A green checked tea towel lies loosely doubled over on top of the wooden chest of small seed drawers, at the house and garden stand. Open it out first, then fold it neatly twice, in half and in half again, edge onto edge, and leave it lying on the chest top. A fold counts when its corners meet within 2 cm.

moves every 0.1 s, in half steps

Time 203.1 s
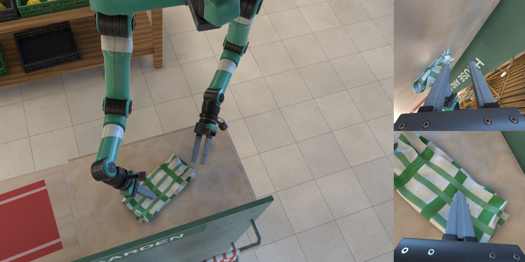C563 R489833353558581492487499401000e457784418 L528823382479534408563433460036e563790495

hold
hold
L500500500492514461494
L500500500482530421500
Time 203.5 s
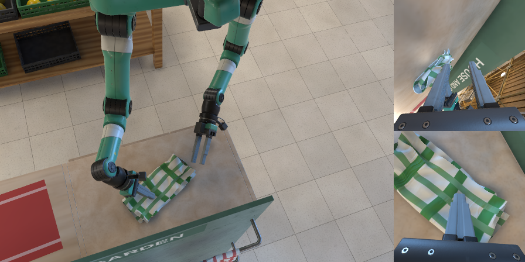C563 R489833353558581492487499401000e457784418 L528823383479534408560430460033e563790495

L500500500474542389500
L500500500473546378500
L500502500472546375500
L500500500472546375500
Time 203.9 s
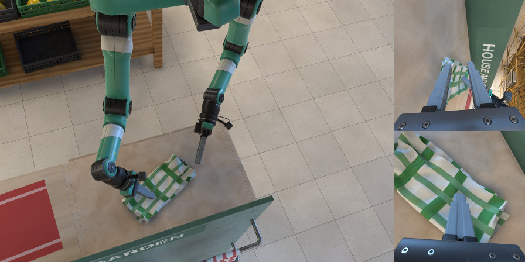C563 R489833353558581492487499401000e457784418 L528823382479534409494406466030e563790495

L502500501471546377500
L502500501471548377500
L502500501472548375500
L500500500471548374500
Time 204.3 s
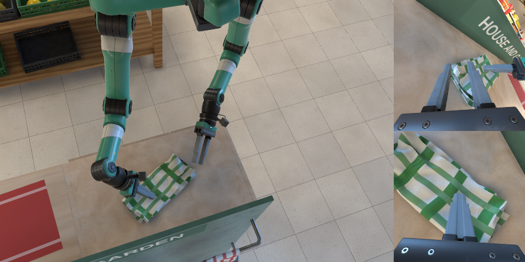C563 R489833353558581492487499401000e457784418 L528823382478535409427432492030e563790495

L499500502471546374500
L499500502469546376500
L499500502471546377500
L500500500472548375500
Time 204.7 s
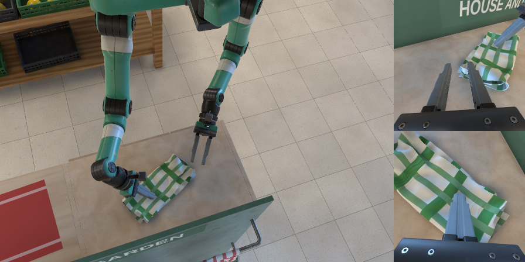C563 R489833353558581492487499401000e457784418 L528823382479534408402498522030e563790495

L500500500472548375500
L500500500472548375500
L500500500471546377500
L500500500471546377500
